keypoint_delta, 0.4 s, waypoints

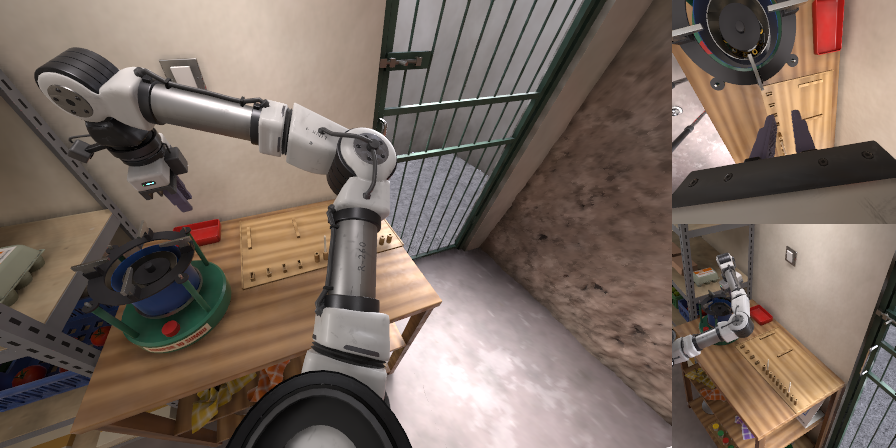R -315 282 375, -3 97 24, -37 -23 90, 22. Base. Camera 616, 0 68 73, 100 0 0

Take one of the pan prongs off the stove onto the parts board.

R460525509510499445508518447 B500500500
